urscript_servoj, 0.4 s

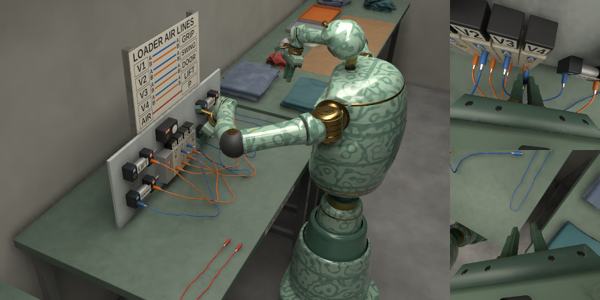R joints 67 77 -49 123 128 -112 36, 400 -336 225, 15 15 -98, 71 -71 0, 26. L joints 87 43 -92 107 78 -85 95, 559 185 138, 51 -1 -86, 0 -100 1, 11. Torso joints 358. Base. Camera -254 1625 1234, 36 -74 -57, -89 -45 1
servoj([1.1610, 1.3402, -0.8530, 2.1479, 2.2341, -1.9550, 0.6202]) # right
rq_move(196) # right
servoj([1.5266, 0.7486, -1.6057, 1.8617, 1.3601, -1.4886, 1.6607]) # left
rq_move(230) # left
set_torso([0.358])
set_base([0.000, 0.000, 0.0000])

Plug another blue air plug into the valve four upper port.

servoj([1.1608, 1.3393, -0.8532, 2.1467, 2.2339, -1.9551, 0.6198]) # right
servoj([1.5217, 0.7214, -1.5960, 1.7937, 1.3619, -1.4633, 1.6120]) # left
rq_move(240) # left
set_base([0.000, 0.000, 0.0001])
